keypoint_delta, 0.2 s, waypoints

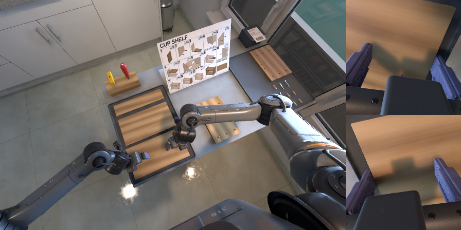R 17 782 109, -16 98 -7, -90 -18 -39, 94. L -175 781 28, 16 98 7, -91 18 -39, 94. Base. Camera 834, 0 94 33, 100 0 0

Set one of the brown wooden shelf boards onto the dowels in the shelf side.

R485499492486501496496495500 L491498496508501504507495503 B500500500
